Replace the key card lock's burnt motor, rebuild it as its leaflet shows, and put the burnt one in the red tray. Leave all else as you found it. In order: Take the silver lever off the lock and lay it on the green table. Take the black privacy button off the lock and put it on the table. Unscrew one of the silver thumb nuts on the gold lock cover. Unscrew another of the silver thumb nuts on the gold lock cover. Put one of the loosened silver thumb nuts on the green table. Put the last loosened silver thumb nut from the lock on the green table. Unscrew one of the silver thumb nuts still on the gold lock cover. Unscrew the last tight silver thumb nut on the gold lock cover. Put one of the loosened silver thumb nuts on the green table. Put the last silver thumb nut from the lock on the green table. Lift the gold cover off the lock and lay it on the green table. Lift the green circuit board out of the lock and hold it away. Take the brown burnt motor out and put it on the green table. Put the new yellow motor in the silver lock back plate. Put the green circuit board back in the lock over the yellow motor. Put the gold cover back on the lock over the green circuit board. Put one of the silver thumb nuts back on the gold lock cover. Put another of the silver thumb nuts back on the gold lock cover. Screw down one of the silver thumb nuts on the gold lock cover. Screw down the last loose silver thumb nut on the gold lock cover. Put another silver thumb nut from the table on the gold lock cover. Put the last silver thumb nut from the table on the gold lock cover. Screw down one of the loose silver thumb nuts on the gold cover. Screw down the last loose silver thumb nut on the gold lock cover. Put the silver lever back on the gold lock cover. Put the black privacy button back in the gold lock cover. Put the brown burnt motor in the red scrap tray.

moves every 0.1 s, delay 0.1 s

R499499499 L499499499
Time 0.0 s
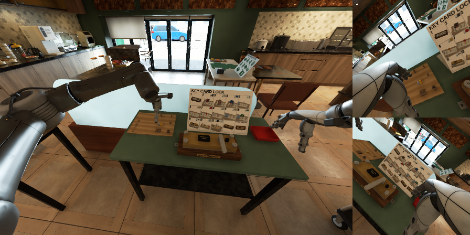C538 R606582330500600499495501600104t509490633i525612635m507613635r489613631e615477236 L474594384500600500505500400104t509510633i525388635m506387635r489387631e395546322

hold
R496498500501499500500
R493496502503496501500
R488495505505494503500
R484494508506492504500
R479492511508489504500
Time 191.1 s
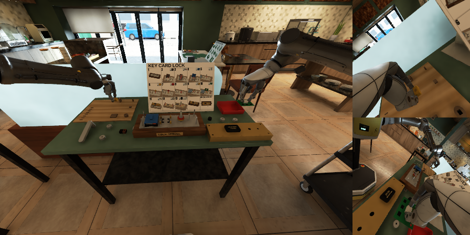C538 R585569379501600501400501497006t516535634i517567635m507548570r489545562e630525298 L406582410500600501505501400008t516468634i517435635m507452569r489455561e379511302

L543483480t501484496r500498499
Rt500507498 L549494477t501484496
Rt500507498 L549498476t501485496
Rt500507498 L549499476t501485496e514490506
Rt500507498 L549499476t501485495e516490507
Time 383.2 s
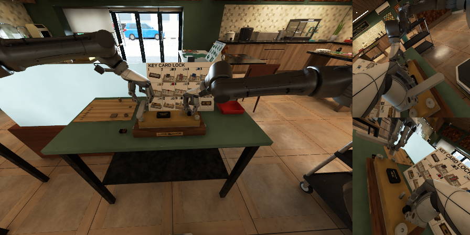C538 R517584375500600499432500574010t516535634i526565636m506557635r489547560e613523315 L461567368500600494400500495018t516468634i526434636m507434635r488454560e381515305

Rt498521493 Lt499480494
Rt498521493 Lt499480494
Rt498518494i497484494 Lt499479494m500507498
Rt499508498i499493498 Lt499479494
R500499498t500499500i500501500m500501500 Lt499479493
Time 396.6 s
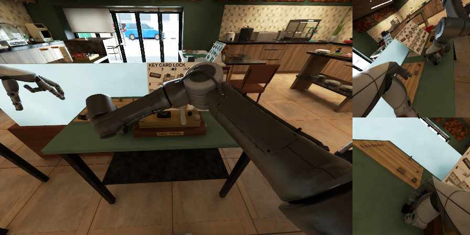C538 R431603363500600500497500600018t516532634i526566636m507568635r489544571e520531330 L367557353501600500432500426104t509511633i526388635m507387635r489457571e351516250

R501490499t501515495i499491497m500494497r500500497
R501480499t501514496r500500497e498487497
R501468499t501514496r500500497
R501459499t501515496r500501497
R501452499t501515495r500501497
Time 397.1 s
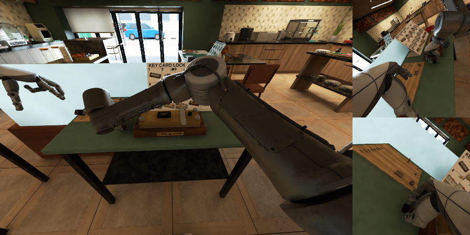C538 R431596363500600500497500600017t516533634i526566636m507568635r489544565e520526329 L368557353501600500432500426104t509511633i526388635m507387635r489457571e351516249

R504448500t501515495r500501497e503473493
R513451502t501515495e512472495
R524458506t501515496r500501498
R537474511t501515496
R547488514t501515496r500502499
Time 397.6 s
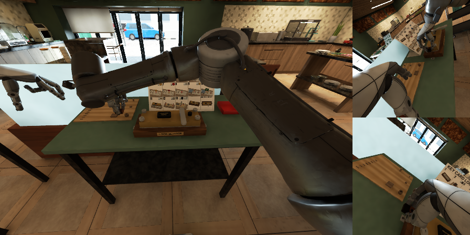C538 R436571365500600500497500600017t516534634i526566636m507568635r489545561e527512327 L368557353501600500432501426104t509511633i526388635m507387635r489457571e351516250

R552497516t501515496
R552499516500499500500t501515496e547499507
R551499517t501515495e545499504
R551499517t501515495e544501502
R553499516t501515495e545504501
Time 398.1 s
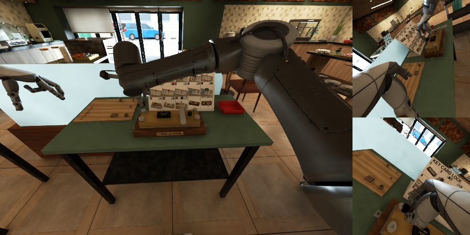C538 R462568373499600500496500600017t516533634i526566636m507568635r489547560e552510331 L367557353501600500432501426104t509511633i526388635m507387635r489457571e351516249

R554500515t501515496i498491497e546504498
R554500516t501515496m500495498e544504496
R553499517t501515496e542504494
R552499518t501515496e540505492
R552499518t501515496e538507491
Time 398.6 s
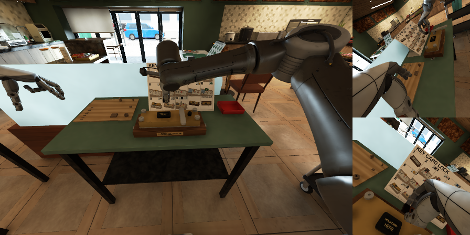C538 R490569382499600500496500600017t516533634i526566636m507568635r489547560e578512329 L367557353501600500432501426104t509511633i526388635m507387635r489457571e350516249

R552499517t501515496e537506489
R553498517t501515495e536505487
R553499517t501515495e533506487
R552499517t501515495e530505486
R552498516t501515496
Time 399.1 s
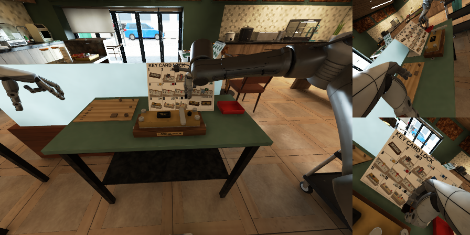C538 R518568392500600500496500600017t516534634i526566636m507568635r489547560e599514322 L367557353501600500432501426104t509511633i526388635m507387635r489457571e350516249

R551498515t501515496
R550498516t501515496
R550500515t501515496
R551499516t501515496e518503487
R551498516t501515496
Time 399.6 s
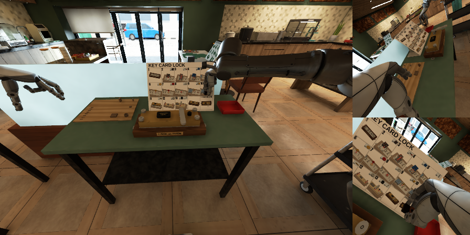C538 R545568401500600500496500600017t516533634i526566636m507568635r489547560e613517314 L367557353501600500432501426104t509511633i526388635m507387635r489457571e350516249

R552497516t501515495
R552500515t501515495
R552501515t501515495
R550504515t501515496e508505494
R542517513t501515496
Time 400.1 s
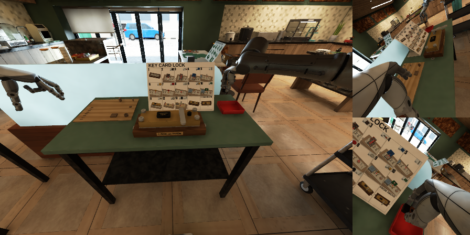C538 R573568410499600499496501600017t516534634i526566636m507568635r489547560e621520307 L367557353501600500432501426104t509511633i526388635m507387635r489457571e350516249

R531531510t501515496
R517540505t501515496m499495499
R506540501t501515496
R501533498t501515495
R500524498t501515496
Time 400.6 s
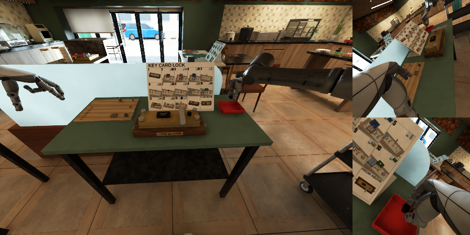C538 R586585415500600499496501600017t516533634i526566636m507568635r489547560e624527307 L367557353500600500432500426104t509511633i526388635m507387635r489457571e350516249

R500512498t501515496m500495498
Rt501515496
R500499499500499500500t501515496
Rt501515496
Rt501515496
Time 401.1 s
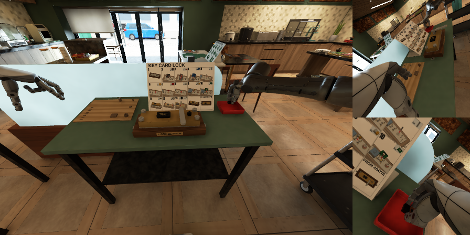C538 R587591414500600500495500600017t516533634i526566636m507568635r489547560e625531307 L367557353500600500432500426104t509511633i526388635m507387635r489457571e350516249

R500501499t501515496
R500507499t501515495e497500503
R500515499t501515495e498505503
R500519499t501515496e498508504
R500520499t501515496e498511505
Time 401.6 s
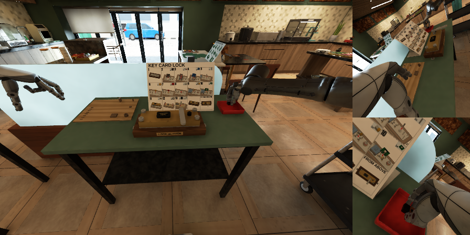C538 R586595414500600500495500600017t516534634i526566636m507568635r489547560e624531308 L367557353500600500432500426104t509511633i526388635m507387635r489457571e350516250

R500515499t501515496
R500511499t501515496
Rt501515496
Rt501515496
R501499499t501515495
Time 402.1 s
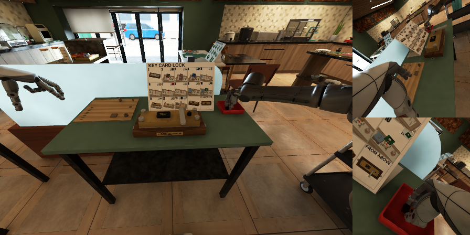C538 R586602415500600500495500600017t516533634i526566636m507568635r489547560e624535309 L367557353500600500432500426104t509511633i526388635m507387635r489457571e350516249

Rt501515495
Rt501511497i499493498m500496498
Rt500504499i499498499m500499499
Rt500499500i500501500m500501500
hold
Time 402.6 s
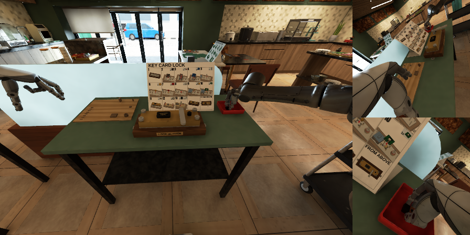C538 R586602415500600500495500600018t516533634i526567636m507568635r489547560e624535309 L367557353500600500432500426104t509511633i526388635m507387635r489457571e350516249

Rt500499500i500501500m500501500
Rm500501500
Rt500497500i500503500m500503500
Rt499494500i500507500m500506500r500498503
R501498499t499492500i500509500m500509500r500497507
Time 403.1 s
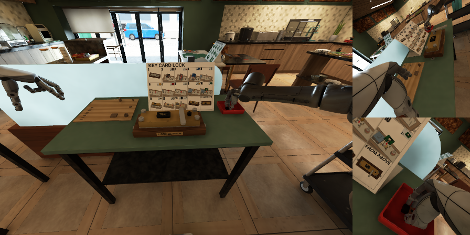C538 R586602415500600500495500600025t515530634i526570636m507571635r489547560e624535309 L367557353500600500432500426104t509511633i526388635m507387635r489457571e350516249

R501492499i500507500r500497507
R501484499m500503500r500499506
R501476499r500500504
R501470499r500500503
R501468499
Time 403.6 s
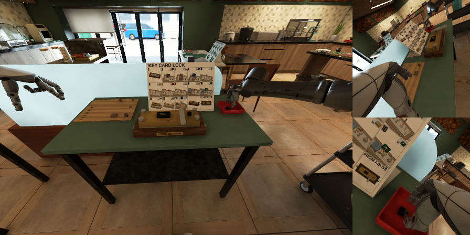C538 R587595414500600500495500600039t514523634i526578636m507579635r489544570e625532308 L367557353500600500432500426104t509511633i526388635m507387635r489457571e350516249

R500469499
R500480499
hold
hold
hold
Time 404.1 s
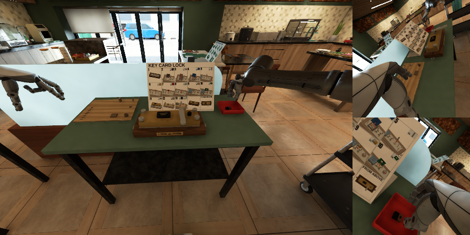C538 R587584415500600500495500600039t514523634i526578636m507579635r489544571e624528307 L367557353500600500432500426104t509511633i526388635m507387635r489457571e350516250

hold
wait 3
R501484499t500497500i500503500m500503500e497492500
R501467498500498500500t499494500i500506500m500506500e496485499
R499455494500495500500t499491500i500509500m500509500e497482496
R496453488500492500500t498490500i500510500m500510500e500483492
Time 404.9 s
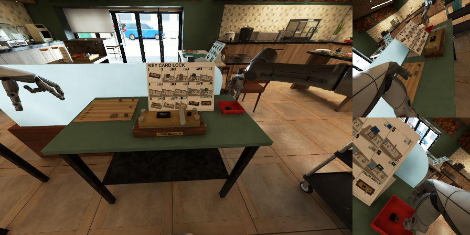C538 R587576414500600500493500600048t513519634i526583636m507583635r489544571e624525306 L367557353500600500432500426104t509511633i526388635m507387635r489457571e350516249

R493458477500490500500t498489500i500511500m500511500e505484487
R491466467500490500500t498489499i500511499m500511500
R489477459500490500500t498489499i499511499m500511500
R488487454499490500500t498489500i499511500m500510500
R488494452499491500500t498489500i500509501m500510500
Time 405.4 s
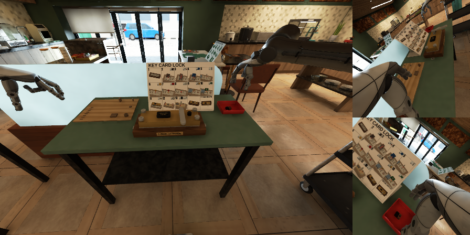C538 R582558399500600501475499597083t511501634i526601635m507601635r489544571e629516296 L367557353501600500432501426104t509511633i526388635m507387635r489457571e350516250

R487498452499491501500t499491499i500505501m500510500
R487500452499490501500i500506499e514496473
R488501453498490501500t500497499i500504499
R488500456498491500500
R490501461499493500500
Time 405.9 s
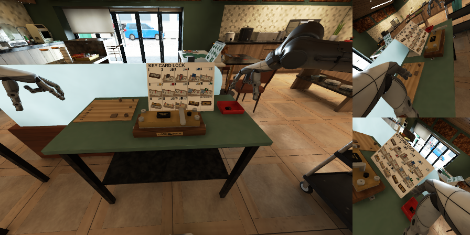C538 R575557374500600501459500591104t509490633i526612635m507612635r489544571e638515280 L367557353501600500432500426104t509511633i526388635m507387635r489457571e350516250

R492500470499495501500
R495500479
R497500489
hold
hold
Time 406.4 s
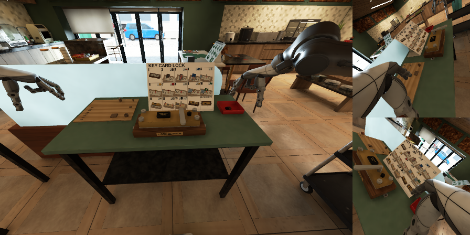C538 R571557363500600500454500589104t509490633i526612635m507612635r489544571e641515272 L367557353500600500432500426104t509511633i526388635m507387635r489457571e350516250

hold
R501499498
hold
hold
hold
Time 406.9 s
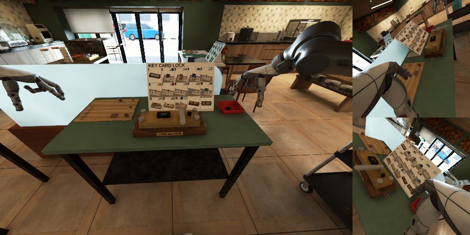C538 R571557362500600500454500589104t509490633i526612635m507612635r489544571e641515272 L367557353500600500432500426104t509511633i526388635m507387635r489457571e350516250

hold
hold
hold
hold
hold
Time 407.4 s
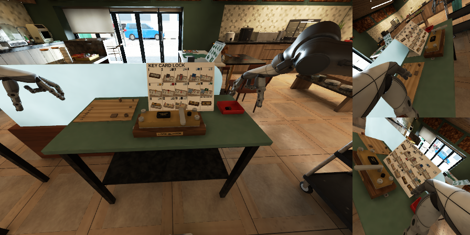C538 R571557362500600500454500589104t509490633i526612635m507612635r489544571e641515272 L367557353500600500432500426104t509511633i526388635m507387635r489457571e350516250

hold
hold
hold
hold
hold
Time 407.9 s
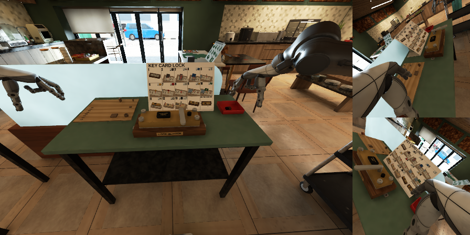C538 R571557362500600500454500589104t509490633i526612635m507612635r489544571e641515272 L367557353500600500432500426104t509511633i526388635m507387635r489457571e350516250

done
